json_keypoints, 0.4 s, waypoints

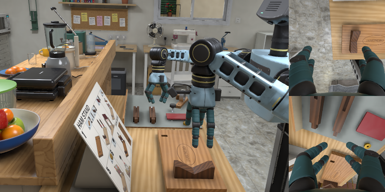R 499 -194 135, 0 18 -98, -93 -37 -6, 42, tips 19 -29 131, 19 29 131, -19 29 131, -19 -29 131. L 411 369 244, 0 0 -100, 0 -100 0, 112, tips 19 66 131, 19 -66 131, -19 -66 131, -19 66 131. Base. Camera 563 1056 573, 0 -95 -32, -100 -1 3
{"right": {"points": [499.7, -214.7, 252.8, 528.3, -182.1, 136.7, 470.7, -205.1, 132.7], "thumb": [18.6, -28.9, 131.4], "index": [18.6, 29.4, 131.3], "middle": [-18.6, 29.0, 131.2], "ring": [-18.6, -28.8, 131.3]}, "left": {"points": [411.2, 369.1, 364.4, 411.1, 303.0, 244.5, 411.0, 434.7, 244.3], "thumb": [18.6, 66.1, 131.0], "index": [18.6, -66.1, 131.0], "middle": [-18.6, -66.1, 131.0], "ring": [-18.6, 66.1, 131.0]}, "base": [0.0, 0.0, 0.000]}

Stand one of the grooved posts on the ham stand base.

{"right": {"points": [518.7, -271.7, 207.4, 548.8, -260.3, 87.8, 487.0, -262.6, 88.0], "index": [18.6, 29.3, 131.3], "middle": [-18.6, 28.9, 131.3], "ring": [-18.6, -28.7, 131.3]}, "left": {"points": [411.4, 368.7, 364.4, 411.1, 302.8, 244.5, 411.1, 434.5, 244.4]}, "base": [0.0, -0.1, 0.000]}
